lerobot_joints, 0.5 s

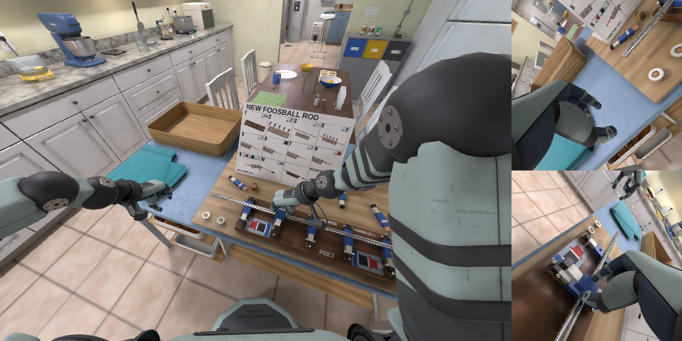R joints 146 -10 -12 127 -50 -4 -61, 402 -89 915, 0 0 -100, 35 94 -1, 9, tips 14 24 104, 13 54 105, 5 38 53, -8 36 47. L joints 156 71 27 128 48 4 -59, 437 287 936, -1 0 -100, -94 35 1, 21, tips 12 -16 104, 12 -63 105, 5 -37 63, -9 -34 55. Torso joints 681. Base. Camera 133 0 1413, 68 -2 -73, -2 -100 0
{"right_j1.pos": 145.9, "right_j2.pos": -10.4, "right_j3.pos": -12.0, "right_j4.pos": 126.6, "right_j5.pos": -50.1, "right_j6.pos": -3.9, "right_j7.pos": -60.7, "right_grip.pos": 11, "right_thumb_x.pos": 13.7, "right_thumb_y.pos": 24.4, "right_thumb_z.pos": 104.4, "right_index_x.pos": 12.5, "right_index_y.pos": 54.4, "right_index_z.pos": 105.2, "right_middle_x.pos": 5.3, "right_middle_y.pos": 37.7, "right_middle_z.pos": 52.7, "right_ring_x.pos": -8.4, "right_ring_y.pos": 36.0, "right_ring_z.pos": 47.0, "left_j1.pos": 155.6, "left_j2.pos": 70.7, "left_j3.pos": 27.5, "left_j4.pos": 128.3, "left_j5.pos": 48.2, "left_j6.pos": 3.5, "left_j7.pos": -58.9, "left_grip.pos": 26, "left_thumb_x.pos": 12.3, "left_thumb_y.pos": -16.1, "left_thumb_z.pos": 104.3, "left_index_x.pos": 12.3, "left_index_y.pos": -62.7, "left_index_z.pos": 105.3, "left_middle_x.pos": 5.0, "left_middle_y.pos": -36.8, "left_middle_z.pos": 62.6, "left_ring_x.pos": -8.7, "left_ring_y.pos": -34.1, "left_ring_z.pos": 55.1, "t1.pos": 680.5, "forward.pos": 0.0, "left.pos": 0.0, "turn_left.pos": 0.0}

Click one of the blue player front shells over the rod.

{"right_j1.pos": 145.8, "right_j2.pos": -9.5, "right_j3.pos": -9.5, "right_j4.pos": 126.6, "right_j5.pos": -47.8, "right_j6.pos": -3.6, "right_j7.pos": -60.9, "right_grip.pos": 0, "right_thumb_x.pos": 15.7, "right_thumb_y.pos": 51.4, "right_thumb_z.pos": 93.4, "right_index_x.pos": 18.0, "right_index_y.pos": 26.9, "right_index_z.pos": 92.8, "right_middle_x.pos": 5.2, "right_middle_y.pos": 37.7, "right_middle_z.pos": 52.7, "right_ring_x.pos": -8.4, "right_ring_y.pos": 36.0, "right_ring_z.pos": 46.9, "left_j1.pos": 155.7, "left_j2.pos": 70.8, "left_j3.pos": 27.5, "left_j4.pos": 128.3, "left_j5.pos": 48.3, "left_j6.pos": 3.5, "left_j7.pos": -58.9, "left_grip.pos": 27, "left_thumb_x.pos": 12.4, "left_thumb_y.pos": -15.9, "left_thumb_z.pos": 104.3, "left_index_x.pos": 12.1, "left_index_y.pos": -62.9, "left_index_z.pos": 105.3, "left_middle_x.pos": 4.9, "left_middle_y.pos": -37.2, "left_middle_z.pos": 63.0, "left_ring_x.pos": -8.7, "left_ring_y.pos": -34.2, "left_ring_z.pos": 54.4, "t1.pos": 680.0, "forward.pos": 0.2, "left.pos": 0.0, "turn_left.pos": 0.0}
